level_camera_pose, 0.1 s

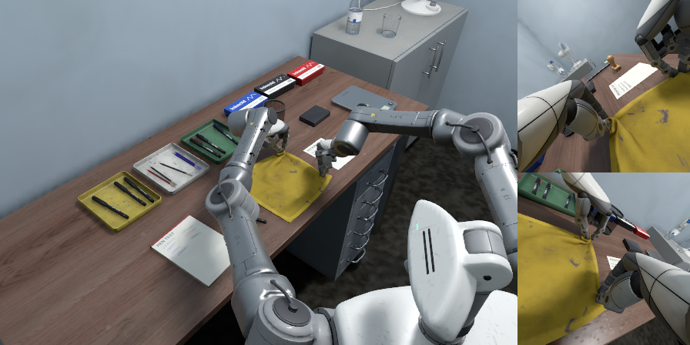R 230 910 1063, 0 100 0, -22 0 98, 0, tips 17 42 134, 19 57 134, 7 48 68, -11 47 60. L 98 907 1175, 19 97 18, -69 26 -67, 0, tips 18 -44 133, 18 -61 135, 7 -49 68, -11 -46 61. Camera 935, 2 65 76, 100 -3 0
R557727516500600500478500598000t500500500i500500500m500500500r500500500 L524727544519597518431526433000t500500500i500500500m500500500r500500500

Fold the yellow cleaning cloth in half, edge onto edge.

R557728516500600500478500598000t505540478i507464477m500499500r500499500 L525727544519597518431526433000t505463479i508538478r500501501
